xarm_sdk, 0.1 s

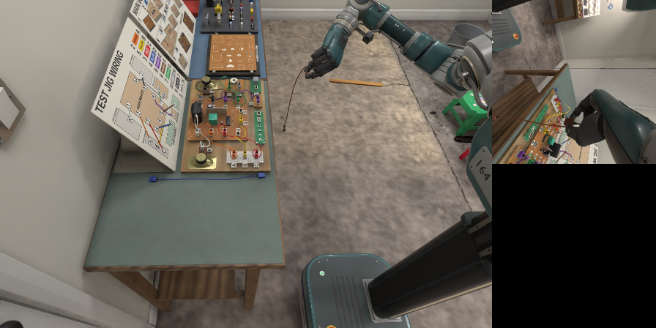R 269 -500 993, 71 0 -70, 0 100 1, 3, tips 15 34 124, 16 59 125, 6 45 63, -10 42 56, -22 42 51. Base. Camera 482 216 1550, -3 -57 -82, -100 2 1
arm.set_servo_cartesian([269.0, -500.0, 992.7, 179.4, 45.2, 179.5])
arm.set_gripper_position(30)
arm.move_thumb(15.1, 33.6, 124.0)
arm.move_index(15.6, 59.1, 125.4)
arm.move_middle(6.4, 44.9, 63.0)
arm.move_ring(-9.7, 42.3, 56.0)
arm.move_little(-21.9, 42.1, 50.5)
base.move(0.0, 0.0, 0.0)

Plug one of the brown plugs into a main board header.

arm.set_servo_cartesian([268.9, -500.9, 991.5, 179.5, 45.1, 179.5])
arm.set_gripper_position(2)
arm.move_thumb(16.9, 47.1, 119.8)
arm.move_index(17.7, 45.7, 121.3)
arm.move_middle(6.3, 45.0, 63.0)
arm.move_ring(-9.8, 42.5, 55.9)
arm.move_little(-21.6, 42.1, 50.5)
base.move(0.0, 0.1, 0.0)
